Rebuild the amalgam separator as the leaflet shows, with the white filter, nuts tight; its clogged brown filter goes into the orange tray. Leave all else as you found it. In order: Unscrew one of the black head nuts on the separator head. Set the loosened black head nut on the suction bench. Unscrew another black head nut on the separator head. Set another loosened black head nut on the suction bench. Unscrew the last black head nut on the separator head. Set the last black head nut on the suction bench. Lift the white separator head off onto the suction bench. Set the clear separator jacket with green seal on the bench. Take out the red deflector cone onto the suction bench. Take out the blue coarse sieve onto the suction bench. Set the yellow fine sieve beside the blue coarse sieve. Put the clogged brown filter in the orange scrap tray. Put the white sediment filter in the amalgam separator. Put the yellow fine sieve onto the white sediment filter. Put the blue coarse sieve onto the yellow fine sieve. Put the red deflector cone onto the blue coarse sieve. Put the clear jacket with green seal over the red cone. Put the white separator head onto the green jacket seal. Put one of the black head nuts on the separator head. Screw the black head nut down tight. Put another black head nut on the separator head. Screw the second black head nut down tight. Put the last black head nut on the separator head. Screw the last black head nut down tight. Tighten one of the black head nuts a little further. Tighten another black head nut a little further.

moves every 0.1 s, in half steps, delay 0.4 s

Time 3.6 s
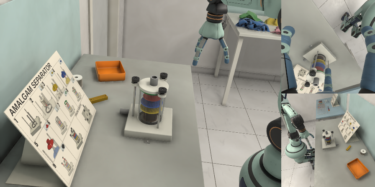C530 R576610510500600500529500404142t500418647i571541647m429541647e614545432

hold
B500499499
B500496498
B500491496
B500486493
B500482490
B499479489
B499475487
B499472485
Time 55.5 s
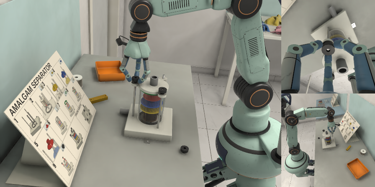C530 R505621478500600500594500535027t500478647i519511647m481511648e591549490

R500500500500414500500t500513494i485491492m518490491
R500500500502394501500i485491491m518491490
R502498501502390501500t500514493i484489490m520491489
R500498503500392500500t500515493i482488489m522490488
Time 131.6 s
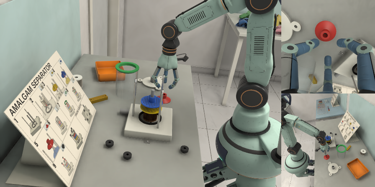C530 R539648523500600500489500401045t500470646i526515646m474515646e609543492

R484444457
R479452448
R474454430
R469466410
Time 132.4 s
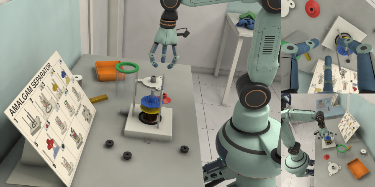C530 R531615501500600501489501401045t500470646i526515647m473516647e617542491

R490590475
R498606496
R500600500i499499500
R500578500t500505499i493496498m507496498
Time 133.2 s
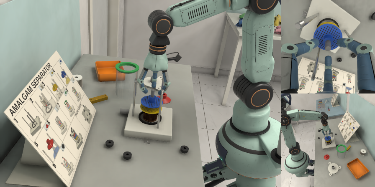C530 R523634476501600500489500401045t500470646i526515647m473516647e604544492

Rt500502502i498499502m501499502
Ri497498501
Rt500505500i495497500
Rt500506500i494497500m505497500
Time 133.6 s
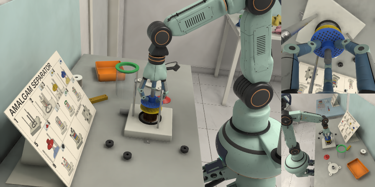C530 R523640476500600500489500401033t500475645i520512645m479512645e602545491

Rt500506500i495497500m505497500
Rt500506500i495497500m505497500
Rt500502499i498499499m502499499
Rt500508496i489494494m510494495
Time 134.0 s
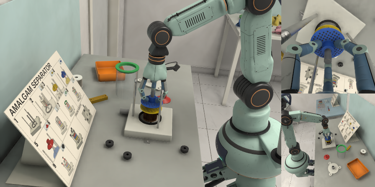C530 R523640476500600500489500401031t500476647i520511647m480512647e602545492

Rt500516492i480488488m519489489
Rt500520489i475485483m525486484
Ri476486484
hold
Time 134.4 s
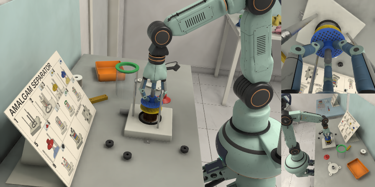C530 R523640476500600500489500401024t500480647i517510648m482510647e602545491

Rt500518491i476488485m523485485
hold
hold
R500464500
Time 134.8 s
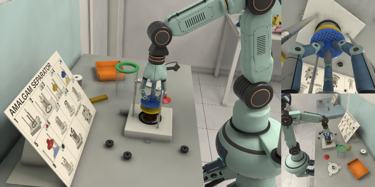C530 R523640476500600500489500401020t500482646i515508646m484510646e602545492

R500426500
R500404500
R500398497
R502402483i475489485
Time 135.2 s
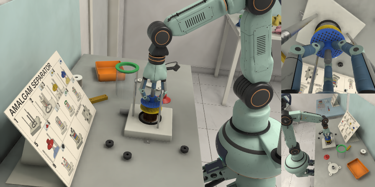C530 R523640476500600500489500401020t500482646i515508646m484510646e602545492

R506416466
R509452434
R513490408
R517506398
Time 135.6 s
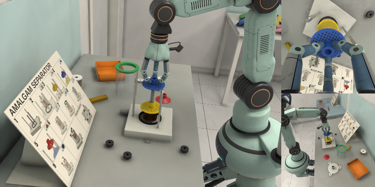C530 R523618475500600500489500401020t500482646i515508646m484510646e607544493

R517514398
R516540408
R514566420
R511582435
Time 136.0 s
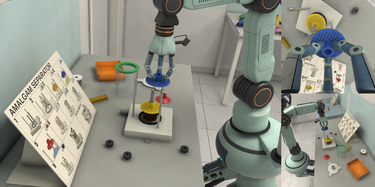C530 R525610459500600501489501401020t500482646i515508646m483510646e606544492

R507594446
R508600454i475490485
R508600460
R508600460
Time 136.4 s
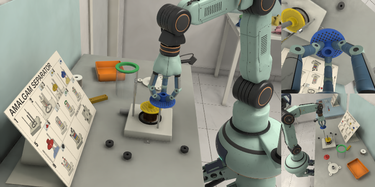C530 R529620440500600501489501401020t500482646i515508646m483510646e601545489

R507598461
R507598464
R506588471
R504566483
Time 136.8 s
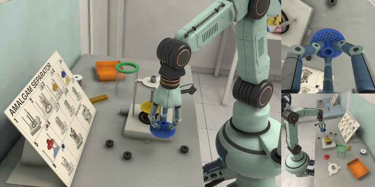C530 R531641430500600501489501401020t500482646i515508646m483510646e594548482

R501544493
R500530500
R500524500
R500512500
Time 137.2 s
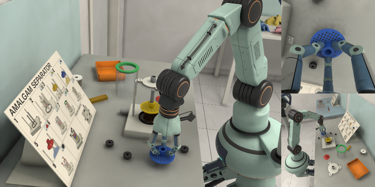C530 R532662423500600501489501401020t500482646i515508646m483510646e586553474

hold
Rt500517491i475491485m524485484
hold
hold
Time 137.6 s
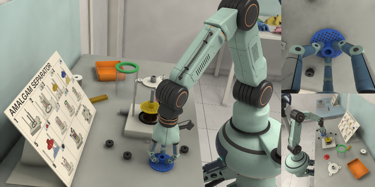C530 R532668422500600500489500401020t500482646i514508646m483510646e583555472

R500502500
R500504500t500513494i481492490m519488489
Rt500504498i493497497m507496497
Rt500499500i501500500m499501500
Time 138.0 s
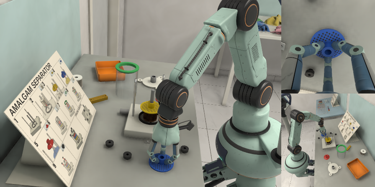C530 R532668423500600500489500401020t500483646i514509646m483510646e583555472

Rt500497500i503502500m498501500
R500496500t500495500i504503500m496502500
R499466502t500488500i512507500m491506500
R499430504
R497408519t500493500i508504500m495503500
